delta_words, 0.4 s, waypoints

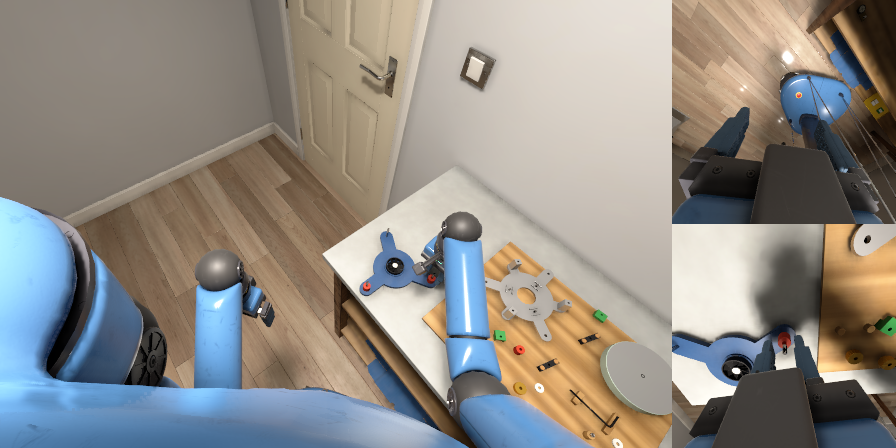R 262 784 362, 0 100 0, 68 0 -74, 30. L -201 726 240, 0 100 0, 95 0 -31, 94. Base. Camera 836, 0 83 56, 100 0 0

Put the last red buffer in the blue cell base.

R left 1 up 24 near 1 tipaway 0 L right 0 B500500500
